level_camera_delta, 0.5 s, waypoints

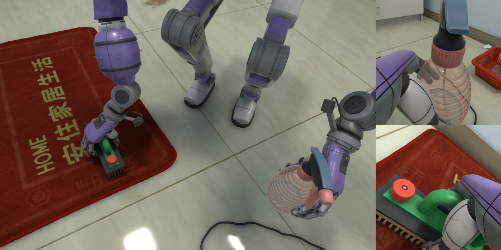R -206 743 472, 1 100 1, -86 1 -51, 48, tips 15 8 124, 21 71 125, 4 71 124, -12 71 121. L 278 531 254, -60 80 -4, -8 0 100, 81, tips 15 -1 124, 21 -96 125, 4 -97 125, -12 -91 122. Base. Camera 775, 7 78 62, 100 -9 0

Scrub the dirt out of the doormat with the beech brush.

R508505507500500500483t503547487i499478493m501489497r500495499 L500500500500500500485t502456493i499529500m500515499r501503500 B500500500
